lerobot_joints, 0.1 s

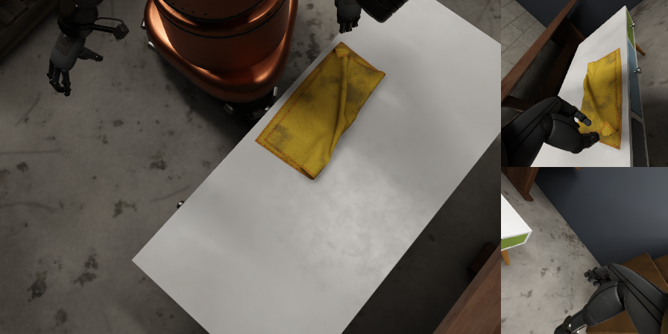R joints -52 70 -28 104 60 -14 -22, 488 82 715, 0 0 -100, 100 0 0, 81, tips 13 -10 103, 18 89 104, 3 90 105, -11 90 102. L joints 81 81 -38 131 -42 -98 -2, -34 379 560, 0 1 -100, -66 -75 0, 6, tips 13 -26 105, 13 -53 106, 5 -36 63, -8 -34 55. Torso joints 14. Camera 595 685 1678, -18 -20 -96, -66 75 -3
{"right_j1.pos": -52.0, "right_j2.pos": 69.8, "right_j3.pos": -28.4, "right_j4.pos": 103.8, "right_j5.pos": 59.6, "right_j6.pos": -13.8, "right_j7.pos": -22.0, "right_grip.pos": 100, "right_thumb_x.pos": 12.5, "right_thumb_y.pos": -10.3, "right_thumb_z.pos": 103.3, "right_index_x.pos": 17.8, "right_index_y.pos": 89.0, "right_index_z.pos": 104.3, "right_middle_x.pos": 3.3, "right_middle_y.pos": 89.6, "right_middle_z.pos": 105.3, "right_ring_x.pos": -10.6, "right_ring_y.pos": 89.9, "right_ring_z.pos": 102.2, "left_j1.pos": 80.8, "left_j2.pos": 80.5, "left_j3.pos": -38.4, "left_j4.pos": 131.5, "left_j5.pos": -41.6, "left_j6.pos": -98.3, "left_j7.pos": -2.0, "left_grip.pos": 7, "left_thumb_x.pos": 12.9, "left_thumb_y.pos": -26.0, "left_thumb_z.pos": 104.5, "left_index_x.pos": 13.2, "left_index_y.pos": -52.6, "left_index_z.pos": 105.6, "left_middle_x.pos": 5.4, "left_middle_y.pos": -36.3, "left_middle_z.pos": 62.7, "left_ring_x.pos": -8.3, "left_ring_y.pos": -33.8, "left_ring_z.pos": 55.0, "t1.pos": 13.8}

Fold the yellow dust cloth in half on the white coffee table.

{"right_j1.pos": -52.0, "right_j2.pos": 69.8, "right_j3.pos": -28.4, "right_j4.pos": 103.8, "right_j5.pos": 59.6, "right_j6.pos": -13.8, "right_j7.pos": -22.0, "right_grip.pos": 100, "right_thumb_x.pos": 12.5, "right_thumb_y.pos": -10.3, "right_thumb_z.pos": 103.3, "right_index_x.pos": 17.8, "right_index_y.pos": 89.0, "right_index_z.pos": 104.3, "right_middle_x.pos": 3.3, "right_middle_y.pos": 89.6, "right_middle_z.pos": 105.3, "right_ring_x.pos": -10.6, "right_ring_y.pos": 89.9, "right_ring_z.pos": 102.2, "left_j1.pos": 75.4, "left_j2.pos": 79.5, "left_j3.pos": -39.8, "left_j4.pos": 129.4, "left_j5.pos": -41.1, "left_j6.pos": -90.5, "left_j7.pos": -1.2, "left_grip.pos": 18, "left_thumb_x.pos": 12.9, "left_thumb_y.pos": -20.0, "left_thumb_z.pos": 104.5, "left_index_x.pos": 13.2, "left_index_y.pos": -58.6, "left_index_z.pos": 105.6, "left_middle_x.pos": 5.4, "left_middle_y.pos": -36.2, "left_middle_z.pos": 62.6, "left_ring_x.pos": -8.3, "left_ring_y.pos": -33.8, "left_ring_z.pos": 55.1, "t1.pos": 13.8}
